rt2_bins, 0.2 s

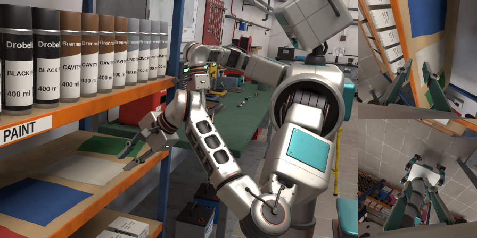R 409 29 1078, -24 17 -96, 53 -80 -28, 30. L 523 438 1032, 67 -15 -73, 66 -33 67, 29. Camera 71 1442 1424, 28 -93 -23, -95 -31 9

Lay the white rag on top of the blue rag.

0 137 130 120 115 113 107 203 138 125 122 144 122 118 203
